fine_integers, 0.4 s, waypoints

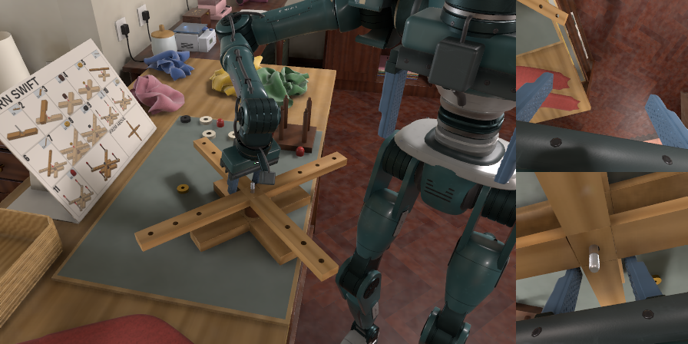R 384 -302 83, -8 -28 -96, 97 -26 0, 50. L 503 97 416, 0 0 -100, 0 100 0, 110. Base. Camera 890 199 645, -59 -54 -59, -67 74 0
38423,-30211,8312,23354,17877,-3540,5039,50292,9717,41589,-10,31403,1,11000,0,0,0

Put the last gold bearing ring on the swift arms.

39354,-33536,11855,23659,19090,-1967,5039,50287,9723,41597,-11,31403,1,11000,-12,6,-1
